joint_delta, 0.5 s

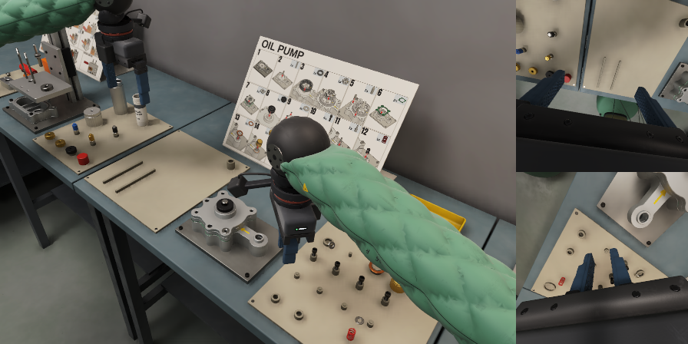R joints 94 46 -86 121 -84 94 -65, 643 -136 872, 0 0 -100, 65 76 0, 26. L joints 97 62 -77 110 99 -106 50, 699 360 983, -1 0 -100, 0 -100 0, 110. Torso joints 462. Base. Camera 251 -380 1388, 62 50 -61, 64 -77 3

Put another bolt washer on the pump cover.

R514562486500505497648497 L503499502497503496500500 T494 B500500500
